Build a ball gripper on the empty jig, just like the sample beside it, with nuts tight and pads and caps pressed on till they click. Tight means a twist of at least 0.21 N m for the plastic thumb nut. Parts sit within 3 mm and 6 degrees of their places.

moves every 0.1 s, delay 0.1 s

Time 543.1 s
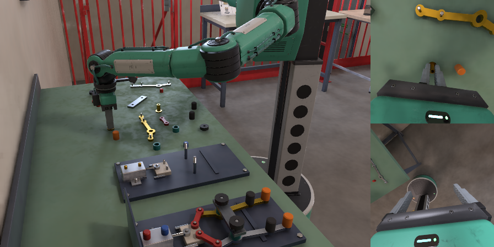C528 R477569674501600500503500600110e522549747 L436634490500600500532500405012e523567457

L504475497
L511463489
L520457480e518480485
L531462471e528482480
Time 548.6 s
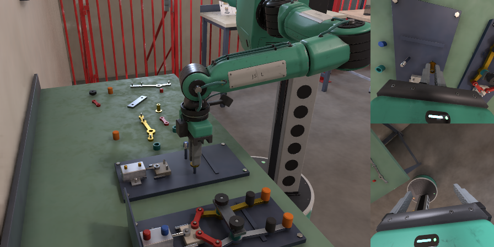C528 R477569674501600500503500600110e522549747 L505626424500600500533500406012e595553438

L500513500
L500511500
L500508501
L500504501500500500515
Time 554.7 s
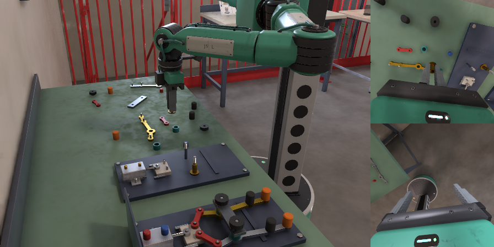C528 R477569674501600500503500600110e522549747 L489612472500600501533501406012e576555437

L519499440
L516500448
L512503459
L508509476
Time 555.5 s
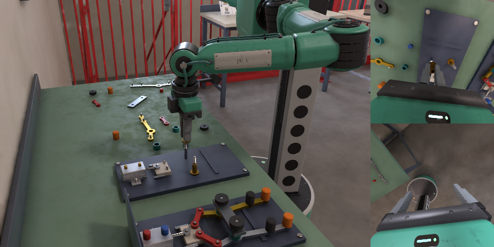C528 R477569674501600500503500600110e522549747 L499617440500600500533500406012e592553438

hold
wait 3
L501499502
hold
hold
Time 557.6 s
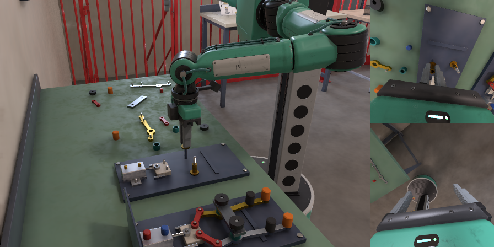C528 R477569674501600500503500600110e522549747 L499622441500600500533500406012e591553437

L501501501
L501501501
L501501500
L501501500
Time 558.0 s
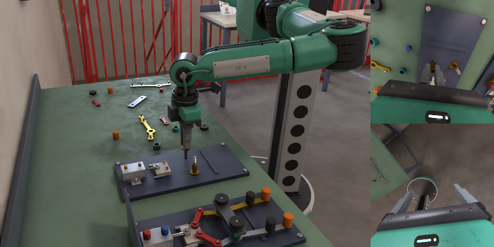C528 R477569674501600500503500600110e522549747 L499623441500600500533500406012e591553437

L502500501
L501501501
L501502501
hold
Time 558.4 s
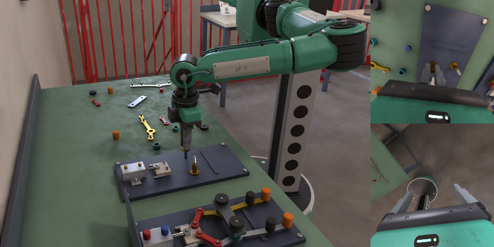C528 R477569674501600500503500600110e522549747 L499624441500600500533500406012e591553437

hold
hold
L501504501
L500510501
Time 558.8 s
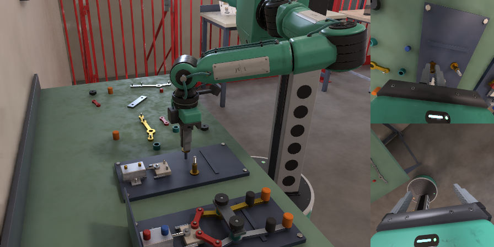C528 R477569674501600500503500600110e522549747 L499625441500600500533500406012e591553437

L501512501
L501511501
L501508500
L501505500500500500514
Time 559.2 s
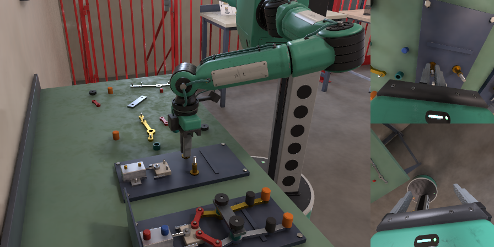C528 R477569674501600500503500600110e522549747 L499630441500600500533500406012e590553437

L501501501500500500508
hold
hold
L501497500
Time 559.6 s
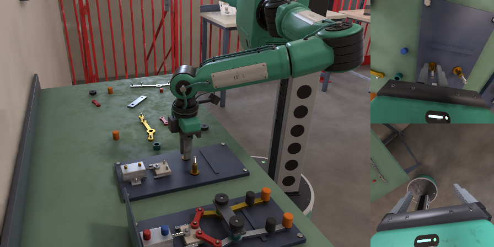C528 R477569674501600500503500600110e522549747 L499631441500600500533500406020e589554437

L501487500
L500475502500500500514
L499465509500502500500
L497462519500506500500
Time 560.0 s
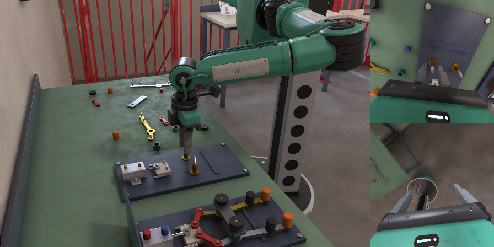C528 R477569674501600500503500600110e522549747 L499622442500600500532500405034e591553437

L493475536500517500500
L489492551500528500500
L487500557500534500500
L487500558500538500500
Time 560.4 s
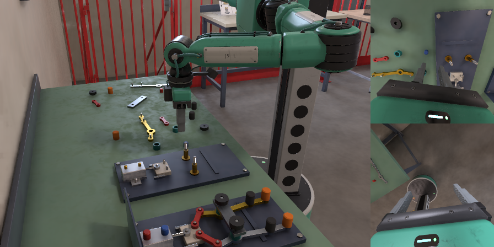C528 R477569674501600500503500600110e522549747 L494616461500600500496500400034e584555437

L488499558500539500500
L488499557500538500500
L489499557500538500500e457501505
L489499557501537500500e456497507
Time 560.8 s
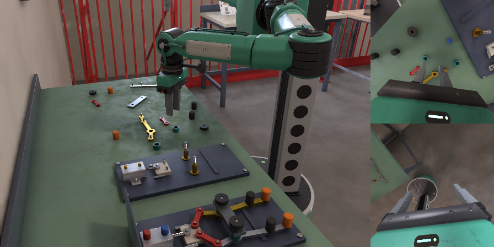C528 R477569674501600500503500600110e522549747 L489616483500600499447500415034e572558438

L488499557501538500500
L488501556500538500500
L488499556500538500500
L489498557501538500500
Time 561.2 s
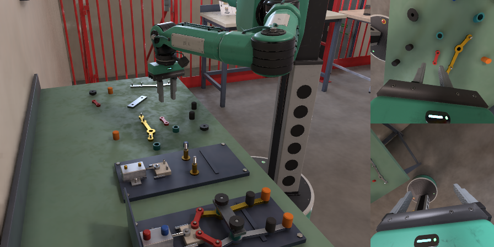C528 R477569674501600500503500600110e522549747 L483616507500600499409500458034e552558442

L489498555501538500500e450504525
L488499554500538500500e449501529
L488499555500537501500e450501533
L488499556501538501500e453503535
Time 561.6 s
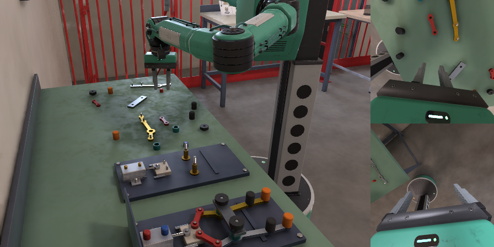C528 R477569674501600500503500600110e522549747 L477616531501600499401501514034e530559452

L487498556501538500500e455502538
L487499555500538500500e456502543
L487498557500538500500e458500546
L488500557500538500500
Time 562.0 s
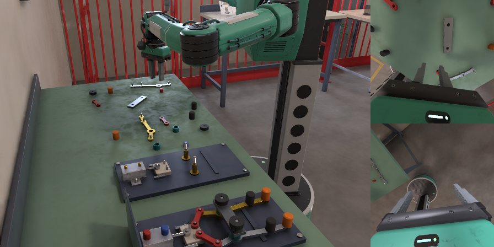C528 R477569674501600500503500600110e522549747 L470616559501600499430501571034e505560474

L487501556501538501500
L488505552501537501500
L490513543501536500500
L493521531501533500500
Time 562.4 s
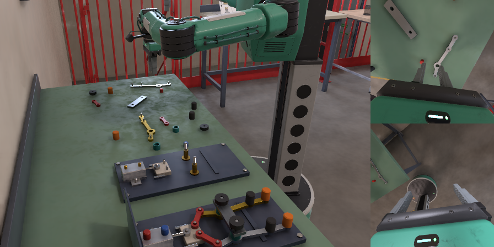C528 R477569674501600500503500600110e522549747 L464619582501600499479501598034e492562493

L496524516501521501500e494510516
L500523505500510501500
L501513499
hold
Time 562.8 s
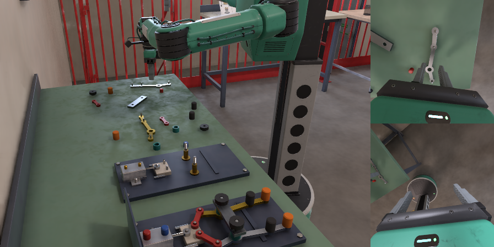C528 R477569674501600500503500600110e522549747 L463628586500600499500501600034e491565498

L500499499501500500500
hold
L501500499
hold
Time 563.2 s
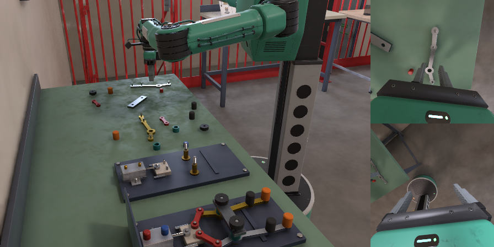C528 R477569674501600500503500600110e522549747 L462628586500600500500500600034e491566498

hold
L501499498
L502499497
hold
hold
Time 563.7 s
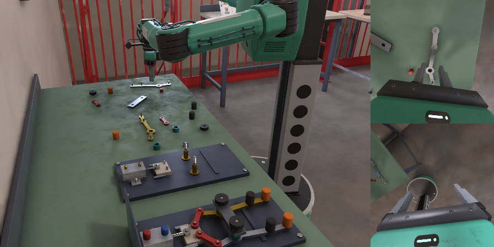C528 R477569674501600500503500600110e522549747 L463628586500600500500500600034e491566497

hold
L501506499
L501512498
L501515498
